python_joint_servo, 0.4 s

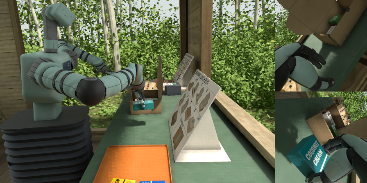R joints 64 64 -54 115 103 -64 -12, 471 -124 116, 25 -3 -97, 8 100 -1, 47, tips 12 8 104, 17 68 105, 3 68 105. L joints 89 133 -114 127 139 -22 -47, 331 438 113, 16 -7 -99, -89 42 -17, 32, tips 13 -17 105, 17 -62 106, 4 -62 105. Torso joints 247. Base. Camera 363 -1159 434, 8 97 -24, 99 -10 -6
right.servo_j([1.115, 1.116, -0.934, 2.004, 1.800, -1.118, -0.206])
right.gripper.move(0.047)
right.move_thumb(0.012, 0.008, 0.104)
right.move_index(0.017, 0.068, 0.105)
right.move_middle(0.003, 0.068, 0.105)
left.servo_j([1.555, 2.317, -1.996, 2.219, 2.427, -0.378, -0.818])
left.gripper.move(0.032)
left.move_thumb(0.013, -0.017, 0.105)
left.move_index(0.017, -0.062, 0.106)
left.move_middle(0.004, -0.062, 0.105)
torso.move(0.247)
base.move(0.000, 0.000, 0.000)

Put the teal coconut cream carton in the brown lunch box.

right.servo_j([1.275, 0.828, -1.038, 1.889, 1.636, -1.171, 0.038])
right.gripper.move(0.032)
right.move_thumb(0.013, 0.028, 0.102)
right.move_index(0.017, 0.058, 0.104)
right.move_middle(0.003, 0.059, 0.103)
left.servo_j([1.558, 2.318, -1.999, 2.219, 2.430, -0.379, -0.821])
left.move_thumb(0.012, -0.018, 0.104)
left.move_middle(0.004, -0.062, 0.106)
